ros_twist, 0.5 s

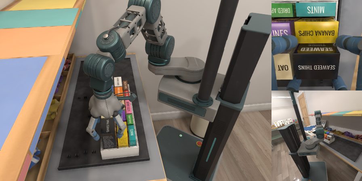R 194 515 148, 0 0 -100, 11 99 0, 95, tips 0 -57 157, 57 0 157, 0 57 157, -57 0 157. Base. Camera -158 868 704, 42 -66 -62, -85 -53 -1

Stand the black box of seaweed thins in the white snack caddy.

twist: {linear: {x: -0.020, y: -0.016, z: 0.077}, angular: {x: 0.00, y: 0.00, z: 0.00}}
gripper: {position: 0.093}
thumb: {thumb_x: 0.000, thumb_y: 0.000, thumb_z: 0.000}
index: {index_x: -0.003, index_y: 0.000, index_z: 0.000}
middle: {middle_x: 0.000, middle_y: -0.002, middle_z: 0.000}
ring: {ring_x: 0.000, ring_y: 0.000, ring_z: 0.000}
cmd_vel: {linear: {x: 0.000, y: 0.000}, angular: {z: 0.000}}
